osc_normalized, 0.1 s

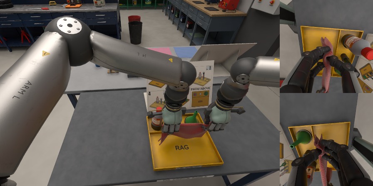R 505 -266 150, -1 0 -100, -98 -18 1, 2, tips 0 -20 143, 23 -6 144, 0 0 146, -23 -6 143. L 478 -81 152, -1 -1 -100, 98 18 -1, 2, tips 0 8 145, 23 1 145, 0 -12 149, -23 2 145. Base. Camera 138 7 678, 72 8 -69, 11 -99 0

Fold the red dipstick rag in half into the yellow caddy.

[0.003, 0.002, -0.001, 0.000, 0.000, 0.000, 1.00, 0.000, 0.000, 0.000, 0.000, 0.000, 0.000, 0.000, 0.000, 0.000, 0.000, 0.000, 0.000, 0.000, 0.000, 0.000, 0.000, 0.000, 0.000, 1.00, 0.000, 0.000, 0.000, 0.000, 0.000, 0.000, 0.000, 0.000, 0.000, 0.000, 0.000, 0.000, 0.000, 0.000, 0.000]
